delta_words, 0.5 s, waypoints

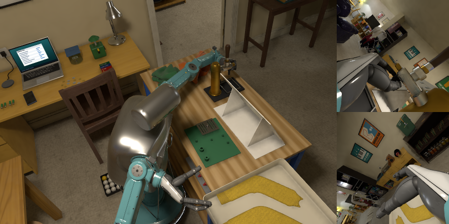R 21 814 407, 98 0 19, 19 29 -94, 96, tips 15 -12 123, 21 106 124, 4 106 125. L 263 1060 1300, -18 -16 -97, -98 0 18, 11, tips 15 -27 125, 15 -62 126, 6 -44 74. Base. Camera 1223, -8 73 68, 99 11 0

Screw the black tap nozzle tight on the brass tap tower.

R right 0 tipaway 0 L left 1 ccw 15 close 11t502477492i503519492m500500497 B500500500
